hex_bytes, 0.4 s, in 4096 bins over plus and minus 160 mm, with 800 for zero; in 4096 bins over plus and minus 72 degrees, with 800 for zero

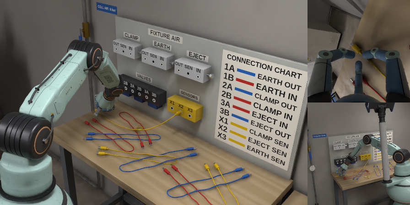R -268 853 1571, -40 77 49, 49 63 -60, 21, tips 0 -18 133, 16 9 133, -16 9 133. Base. Camera 880, 0 46 89, 100 0 0

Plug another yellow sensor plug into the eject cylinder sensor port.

80982E917800800800DAA800800800800800800800800800800800800
